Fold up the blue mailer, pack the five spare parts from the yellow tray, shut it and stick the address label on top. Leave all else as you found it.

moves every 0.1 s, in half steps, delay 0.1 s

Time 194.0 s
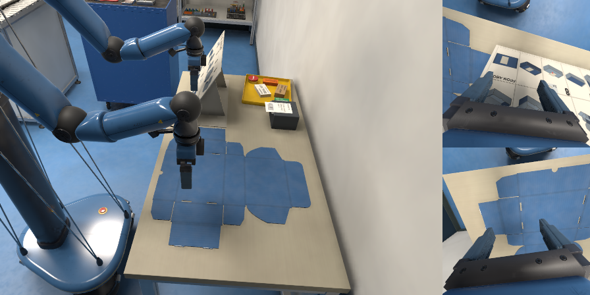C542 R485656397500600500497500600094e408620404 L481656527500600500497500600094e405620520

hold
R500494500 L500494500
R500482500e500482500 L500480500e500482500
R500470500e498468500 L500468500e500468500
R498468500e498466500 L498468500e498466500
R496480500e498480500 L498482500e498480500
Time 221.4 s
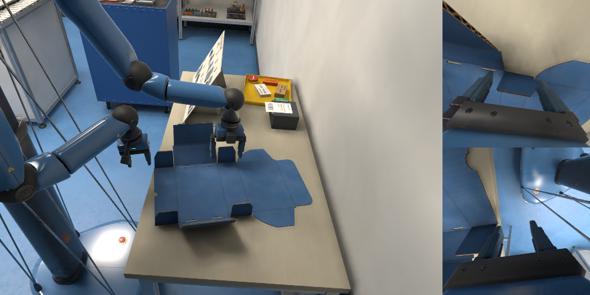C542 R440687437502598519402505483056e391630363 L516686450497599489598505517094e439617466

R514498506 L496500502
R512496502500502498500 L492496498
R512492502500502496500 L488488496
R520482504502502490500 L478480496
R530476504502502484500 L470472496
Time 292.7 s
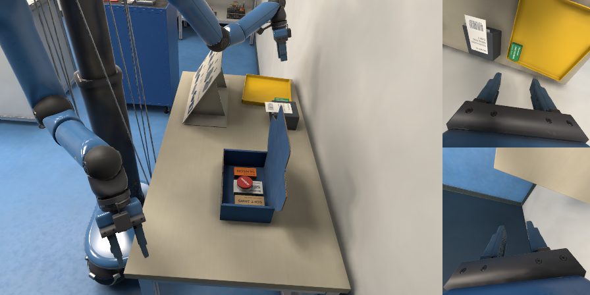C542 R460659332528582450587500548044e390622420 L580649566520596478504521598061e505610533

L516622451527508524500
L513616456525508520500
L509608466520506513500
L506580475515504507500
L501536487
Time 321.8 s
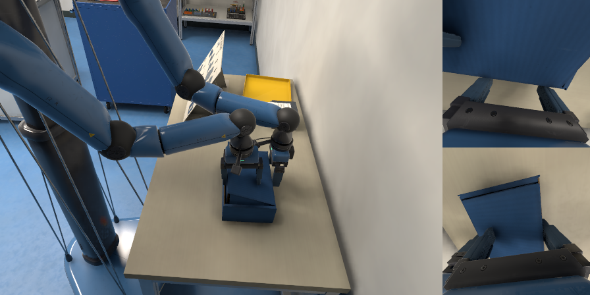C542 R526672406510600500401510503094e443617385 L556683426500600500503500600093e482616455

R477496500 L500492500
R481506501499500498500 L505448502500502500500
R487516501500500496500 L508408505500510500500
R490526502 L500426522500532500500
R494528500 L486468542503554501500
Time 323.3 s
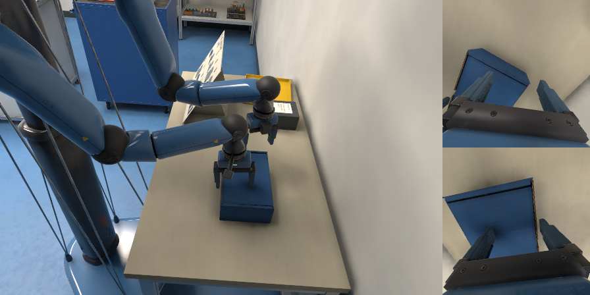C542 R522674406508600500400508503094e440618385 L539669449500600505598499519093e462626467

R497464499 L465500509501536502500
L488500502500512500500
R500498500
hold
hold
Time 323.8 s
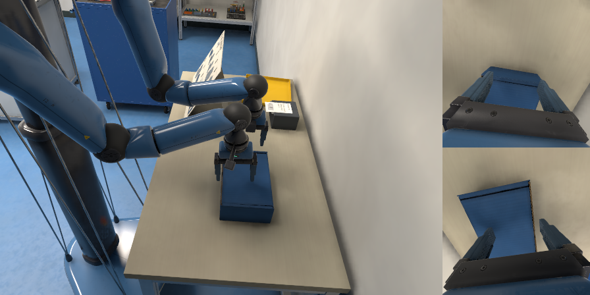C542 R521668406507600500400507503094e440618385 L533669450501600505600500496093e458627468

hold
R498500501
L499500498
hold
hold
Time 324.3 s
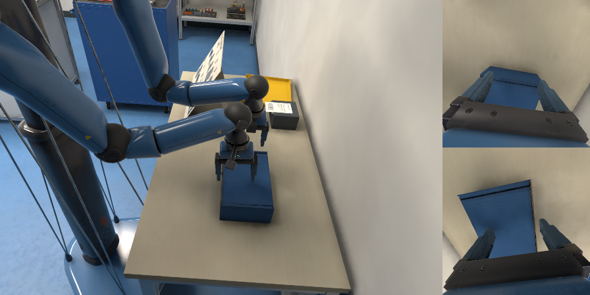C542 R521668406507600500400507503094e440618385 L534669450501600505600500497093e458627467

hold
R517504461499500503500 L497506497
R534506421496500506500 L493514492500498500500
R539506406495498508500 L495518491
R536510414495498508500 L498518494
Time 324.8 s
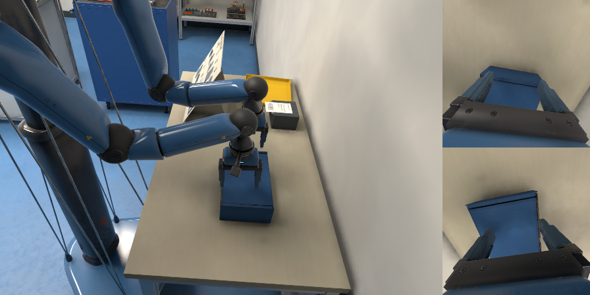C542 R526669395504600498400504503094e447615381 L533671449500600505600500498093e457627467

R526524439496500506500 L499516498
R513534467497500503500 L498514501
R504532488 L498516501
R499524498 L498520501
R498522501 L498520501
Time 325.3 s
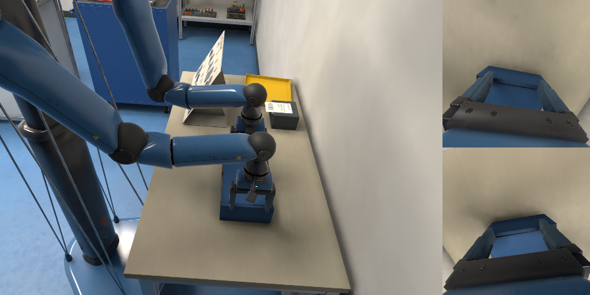C542 R531675383500600496400500502093e452611378 L533675448501600505600500498093e457627467

R498528501 L498526501
R497530499 L499530503
R497532499 L499530503
hold
L499530503
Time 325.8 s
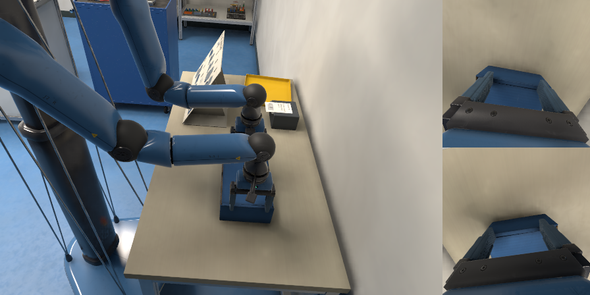C542 R531675384500600496400500502093e453610378 L533675448500600505600500498093e458627467

hold
hold
R497508499 L499508503502500499460
R494486496499502498500 L501486508503498497460
R481468477502514493500 L511472534508492476460
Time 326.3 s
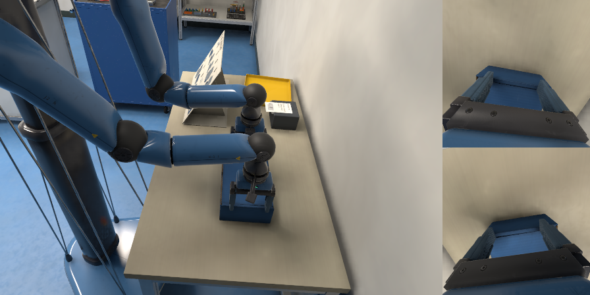C542 R531675383500600496400500502094e451612378 L533675449500600505600500498093e456628468

R464454456506528487500 L519466561514486454500
R444466442509538484500 L517482579518482442460
R434480433511544483500 L520496586521480436469
R437490430513546482500 L523504590520478435500
R443494430513546482500 L527506588520478435500
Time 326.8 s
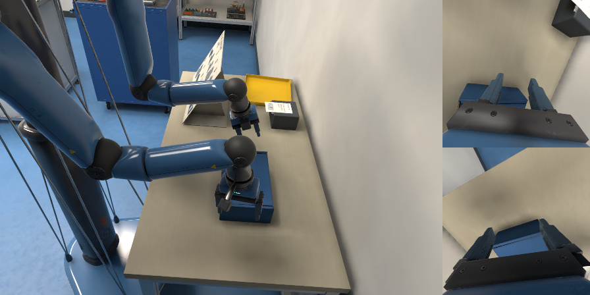C542 R519667369513599502406511534094e431623371 L538671467543588523589454509042e434630474

R444494427513546482500 L528506590520480435500
R445492429511544483500 L523504588521480436500
R449492438510540486500 L517500577518482442500
R453492445510534488500 L510500567515486449500
R459494447508532488500 L511500562514486454500
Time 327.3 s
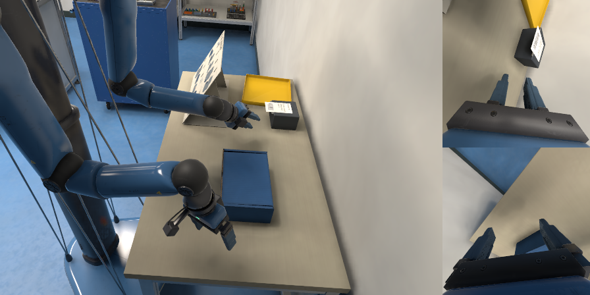C542 R504665350530595504430519569094e411629369 L544672490576547546548413510034e422629476

R463496452506530489500 L515504561513486456500
R466496455506528489500 L518506559512486459500
R466494455506526489500 L518508559513488461500
R466494455506526489500 L527514560512490463500
R467496459507526491500 L532518556508492471500
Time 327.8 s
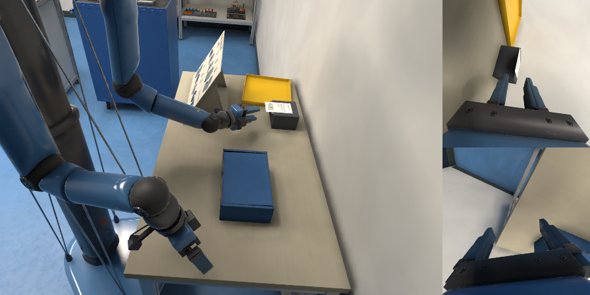C542 R494663337541591501454519587094e400630372 L548674507580509559510401502034e433630473

R480498476 L522512535502494484500
R495498493499504498500 L506504510500498496500
hold
R498500501 L500498500
hold
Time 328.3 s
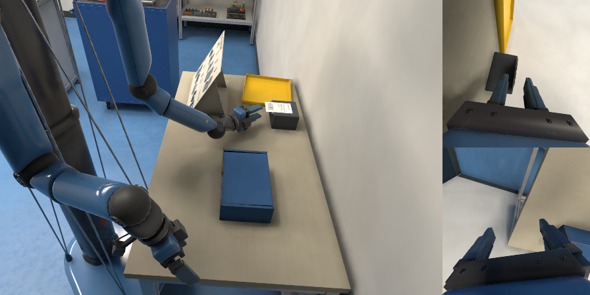C542 R490662333544590499463519591094e398630373 L552676513579500561500400500034e440630473

hold
hold
R498500501
hold
hold
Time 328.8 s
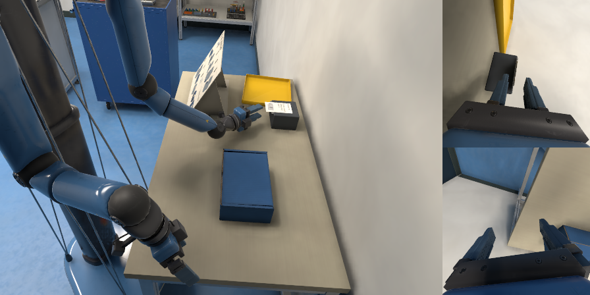C542 R490662333544590499463519591094e397630373 L552676513579500561500400500034e440630473

hold
L519500516
L539500534
L543500535
L534502528
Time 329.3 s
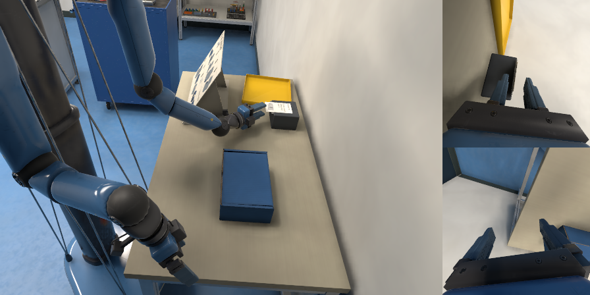C542 R490662333544590499463519591094e397630373 L559676518579499561499400499034e448629475

L518502514
L504498505
L498498501
hold
hold
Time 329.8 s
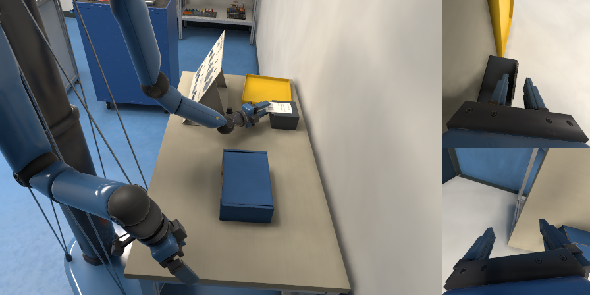C542 R490662333544590499463519591094e397630373 L561676520579500561500400500034e451629475

L500500500500498500466
hold
hold
L500498500
hold
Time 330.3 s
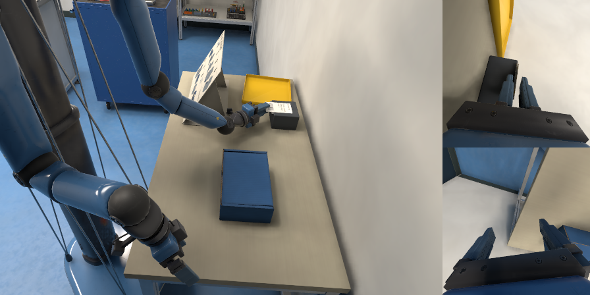C542 R490662333544590499463519591094e397630373 L561676520579500562500400500003e451629475

hold
L500496500501500502500
L497482499501500515500
R500500500 L496466500501500525500
L492456497501500530500
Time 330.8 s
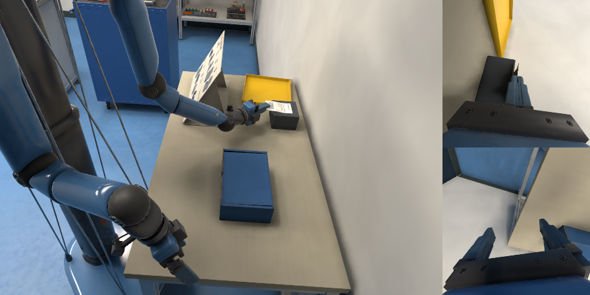C542 R490662333544590499463519591094e397630373 L561672520578507562510401499000e445630474

L490452491501500530500
L489452489503500529500
L490454491503500529500
L488450479501500532500
L479444463502500538500
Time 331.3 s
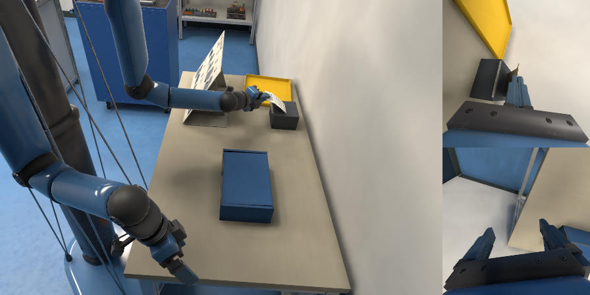C542 R490662333544590499463519591094e397630373 L558658517573528562537407499000e436630473

L474458437501502530500
L470484411
L467498397501500504500
L468500394
L469502396
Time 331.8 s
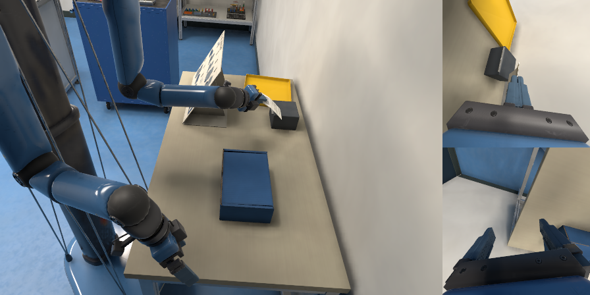C542 R490662333544590499463519591094e397630373 L549653493569538562550413498000e431630475

L471502396
L471502396
L471502396
L469502396
L468500394
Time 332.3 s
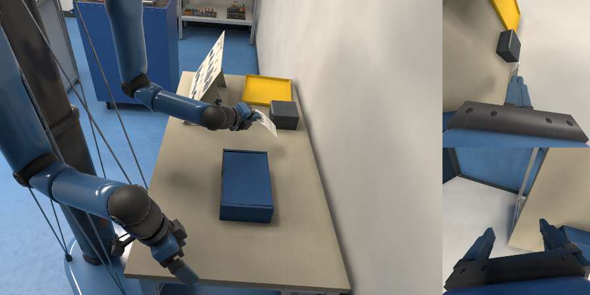C542 R490662333544590499463519591094e397630373 L541653464569538562550413498000e436630474

L470500394
L470500394
L470500394
L470500394
L470500394
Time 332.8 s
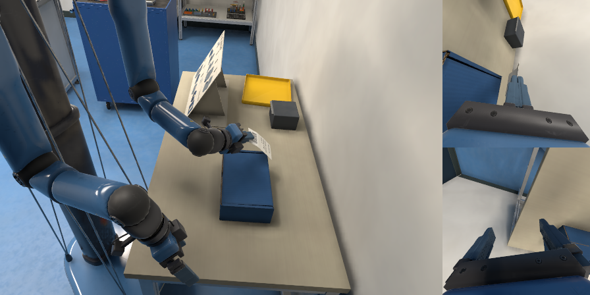C542 R490662333544590499463519591094e397630373 L532653435569538562550413498000e445629463

L470500394
L472500404
L475500418
L484500446
hold
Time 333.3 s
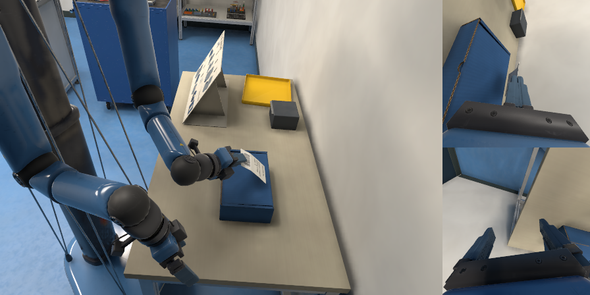C542 R490663333544590499463519591094e397630373 L525653411569538562550413497000e450625446

hold
L501498502
hold
L501504497
L501516497
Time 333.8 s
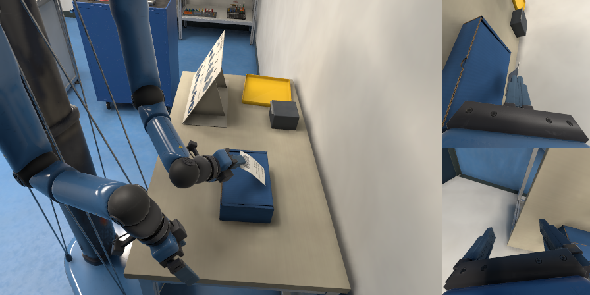C542 R490662333544590499463519591094e397630373 L525653411569538562550413498000e450625446

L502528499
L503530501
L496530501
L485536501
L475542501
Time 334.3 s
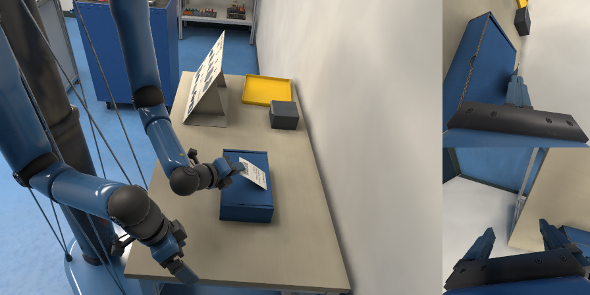C542 R490662333544590499463519591094e397630373 L524662411569538562550413498000e450624445

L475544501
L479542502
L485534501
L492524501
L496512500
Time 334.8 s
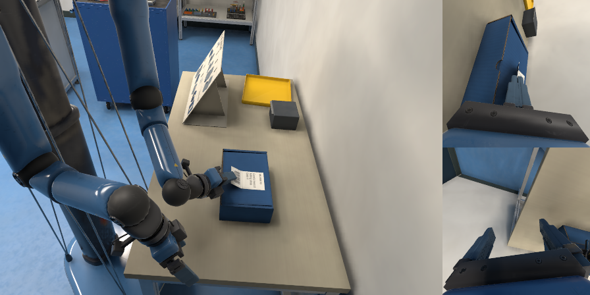C542 R490662333544590499463519591094e397630373 L520672411569538562550413498000e449624444

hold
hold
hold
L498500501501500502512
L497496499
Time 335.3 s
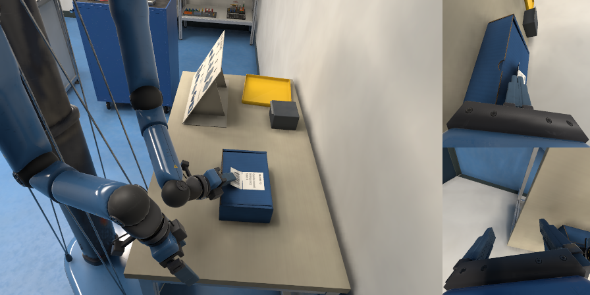C542 R490662333544590499463519591094e397630373 L520672411569537562549413498000e450624444

hold
L494496500
L473496502
L455494504496498501500
L474486506474492504500
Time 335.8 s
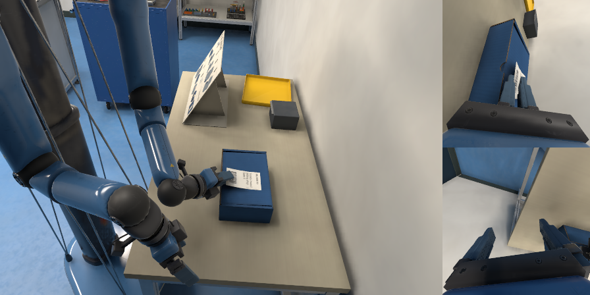C542 R490663333544590499463519591094e397630373 L514671411568538562550413499012e447625447

L507478508453488507500
L523478509443484509500
L526486507445484508500
L536504504467492504500
L541522501
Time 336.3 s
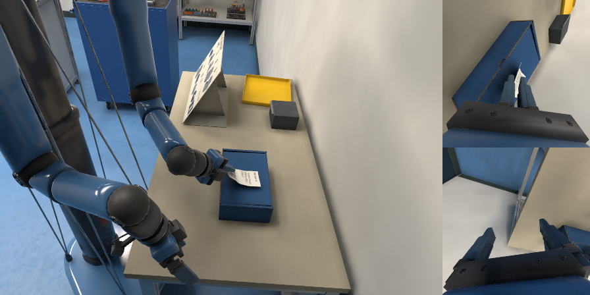C542 R490662333544590499463519591094e397630373 L519668413559567546553425541012e447628456

L527530498
L509530496500500500500
L499520498
L500506500
L501490502
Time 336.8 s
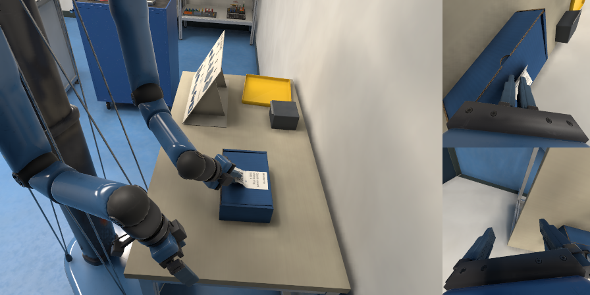C542 R490662333544590499463519591094e397630373 L523673412559566546552425541011e448627454

L507476502
L538480498
L565494497
L551512498
L519524499500500500497
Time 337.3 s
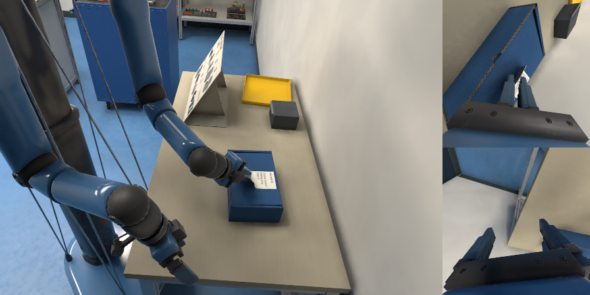C542 R490662333544590499463519591094e397630373 L533671412559567546553426541012e453626451

L502520499
L500504500
L500490500
L504478500
L534480500
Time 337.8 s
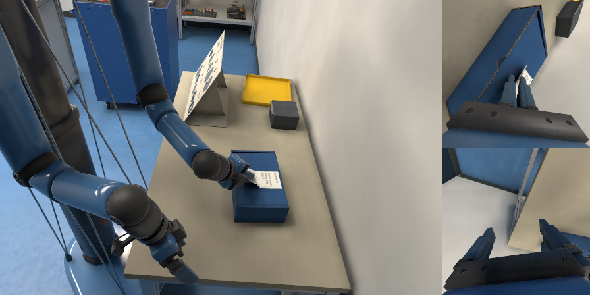C542 R490662333544590499463519591094e397630373 L533671412559567546553425541010e453626450

L559494499
L546512497
L519524499
L502520499499500498503
hold
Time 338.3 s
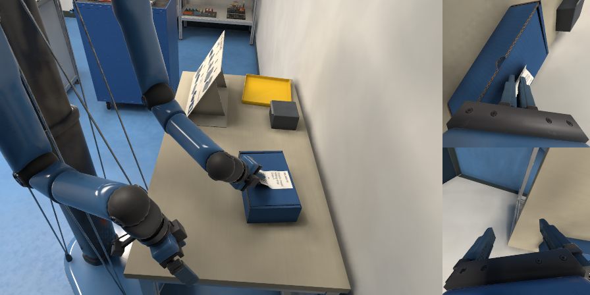C542 R490662333544590499463519591094e397630373 L542673412559566546552425541010e458623447

hold
hold
L498506501
L498506501
hold
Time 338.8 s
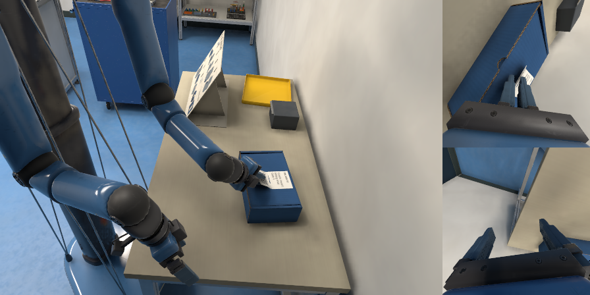C542 R490662333544590499463519591094e397630373 L542673412559566546552425541012e458623447

hold
L479462502501500502540
L454422503501500502540
L423422501498500501540
L397442505500500500540
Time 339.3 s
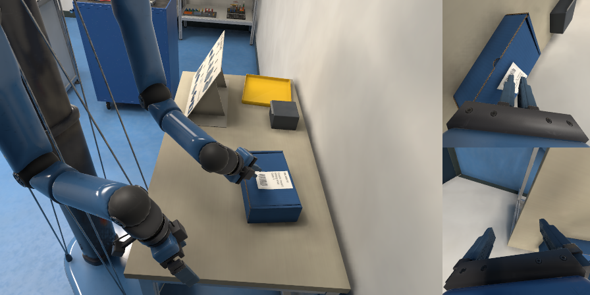C542 R490663333544590499463519591094e397630373 L533661412559567545553426541022e453626451

L386450505502500499537
L389452506
L405460504497504499500
L430470501494508496500
L462484502
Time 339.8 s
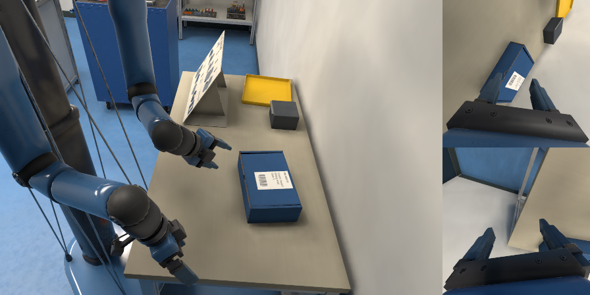C542 R490662333544590499463519591094e397630373 L506650413562566542553425541059e442629461

L485494501
hold
L500500500
hold
hold
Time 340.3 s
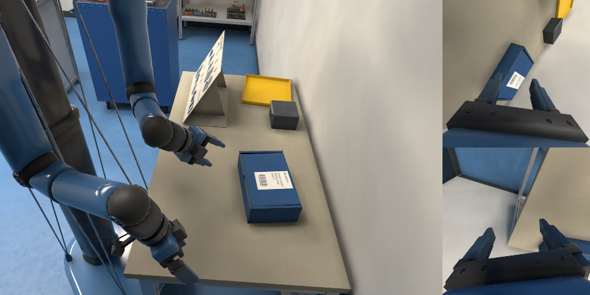C542 R490662333544590499463519591094e397630373 L505649413562566541552425541059e441629461

hold
L543508501497500503460
L587518503497498508460
L604522503497498510460
L606522502497498508460
L604522503497498508500
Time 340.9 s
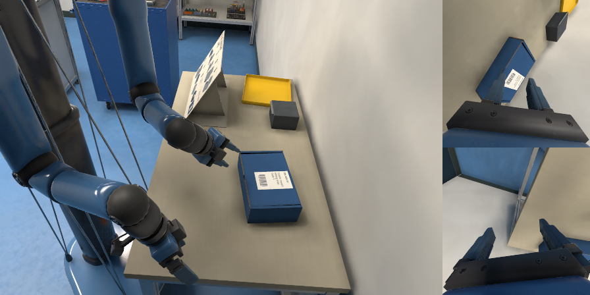C542 R490662333544590499463519591094e397630373 L523653413558571541556429543031e449627455

L602522504495500508500
L600520505495500508500
L600520505496500506500
R500500500 L601522502496500506500
L597526502497498508500
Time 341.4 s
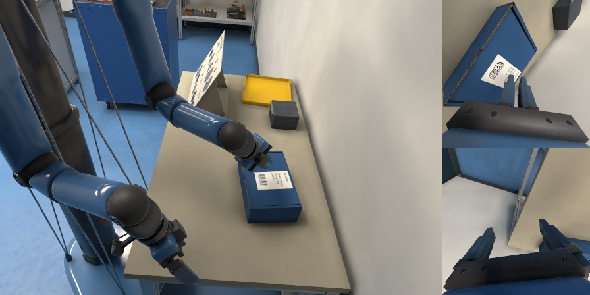C542 R490662333544590499463519591094e397630373 L551659415552576539560435546012e466621446

L574542502
L546556502497500503500
L520554501
L503540501
L498524501499502498500
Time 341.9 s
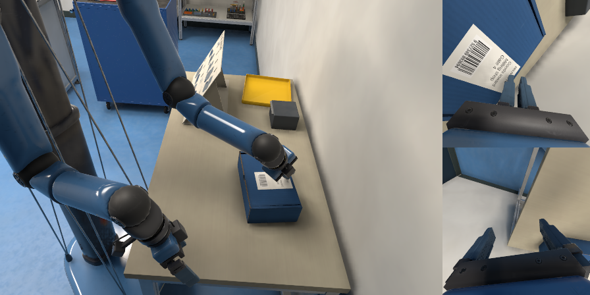C542 R490663333544590499463519591094e397630373 L565672415548579538562439548012e475616443

L498510501
L498500501
L498490501
L500478500
L495472498
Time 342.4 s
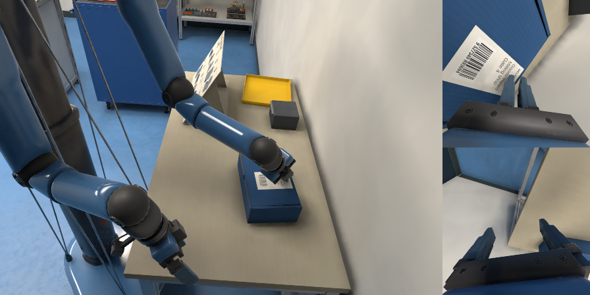C542 R490663333544590499463519591094e397630373 L565672415549579538562438548012e474616443

L463484497
L435502497
L452520497
L485532499
L500526500
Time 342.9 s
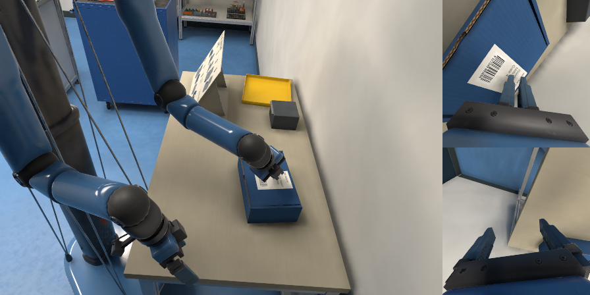C542 R490662333544590499463519591094e397630373 L556671414549578538562438548012e468620446

L502512499
L502498499
L502488499
L502476499
L496472500
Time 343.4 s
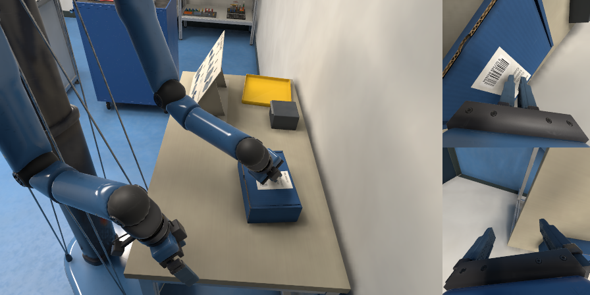C542 R490663333544590499463519591094e397630373 L556672414549579538562438548012e468620446

L463484499
L437502496
L452520497
L483532500
L500526500
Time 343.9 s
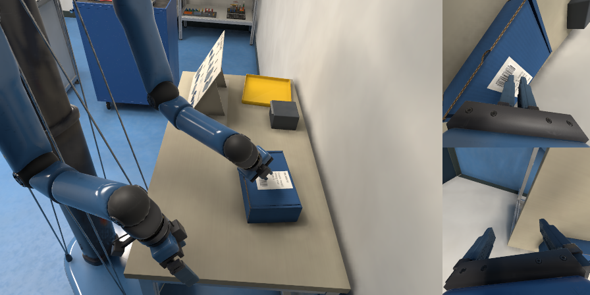C542 R490662333544590499463519591094e397630373 L546672414549578538562438548012e462623448

L502512499
L502498499
L502486499
L502474499
L500472500
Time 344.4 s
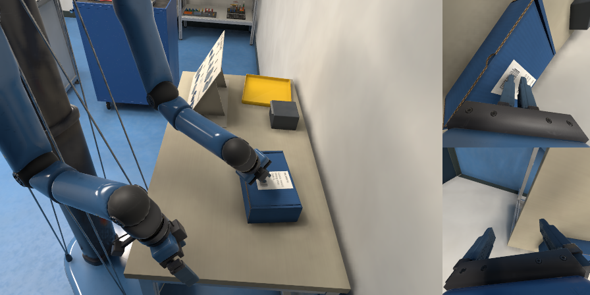C542 R490663333544590499463519591094e397630373 L547672414549579538562438548012e462623448

L498482501
hold
hold
hold
L478466498500500500540
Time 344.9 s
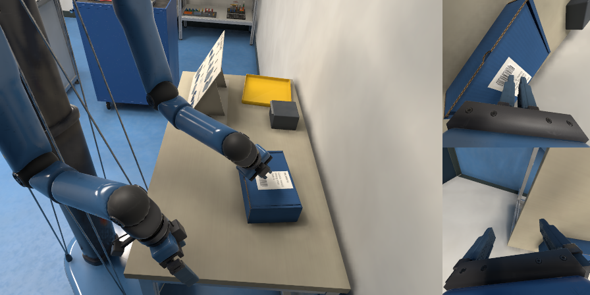C542 R490662333544590499463519591094e397630373 L546668414549579538562438548012e462623448

L451436495500500500540
L427436494500500500540
L412448495500498500540
L408454494502498499540
L410458494502500499533
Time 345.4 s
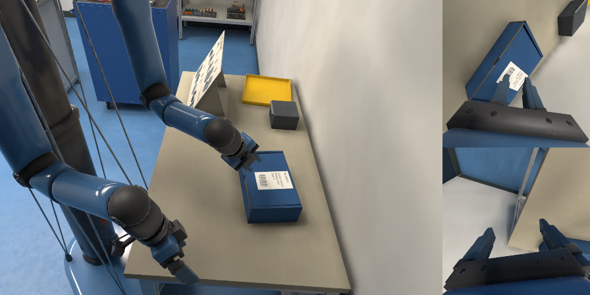C542 R490662333544590499463519591094e397630373 L529655412549579538562438548044e452626452

L424464492499502498500
L444472494497504497500
L470484499
hold
L500500500
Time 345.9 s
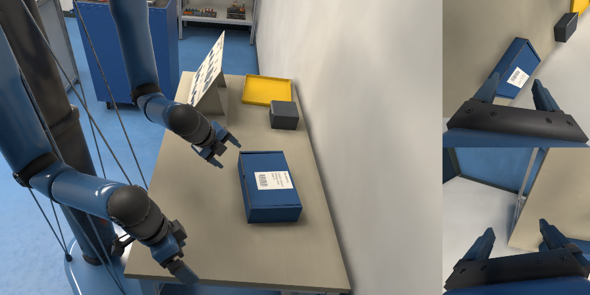C542 R490662333544590499463519591094e397630373 L514647411552578535562438548070e447628456

hold
hold
hold
hold
hold
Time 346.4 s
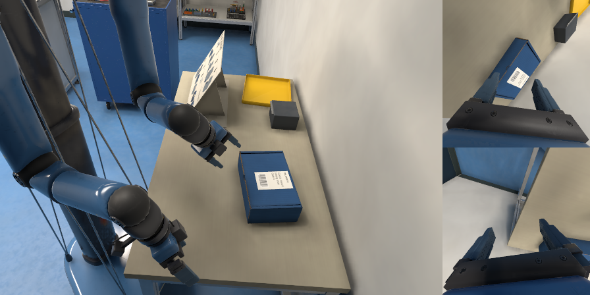C542 R490663333544590499463519591094e397630373 L514647411551578536562438548070e447628456

hold
hold
hold
hold
hold
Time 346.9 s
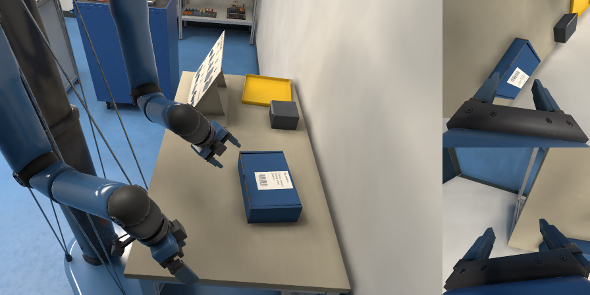C542 R490663333544590499463519591094e397630373 L514647411551578536562438548070e447628455

done
